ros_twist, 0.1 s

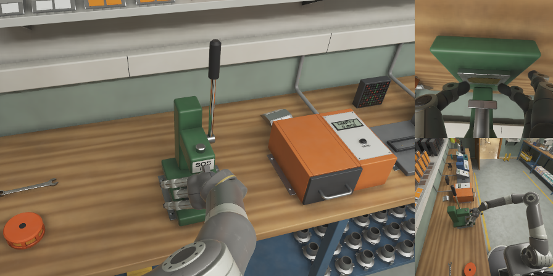R 549 462 65, 1 70 -72, -100 1 -1, 57, tips 0 -41 165, 30 100 174, 0 39 169, -30 100 174. Camera 323 -262 926, 24 71 -66, 96 -29 4

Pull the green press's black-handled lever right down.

twist: {linear: {x: -0.016, y: -0.066, z: 0.081}, angular: {x: -0.14, y: 0.01, z: 0.00}}
gripper: {position: 0.059}
thumb: {thumb_x: 0.000, thumb_y: -0.017, thumb_z: 0.009}
index: {index_x: 0.000, index_y: 0.081, index_z: -0.051}
middle: {middle_x: 0.000, middle_y: 0.010, middle_z: -0.008}
ring: {ring_x: 0.000, ring_y: 0.091, ring_z: -0.055}
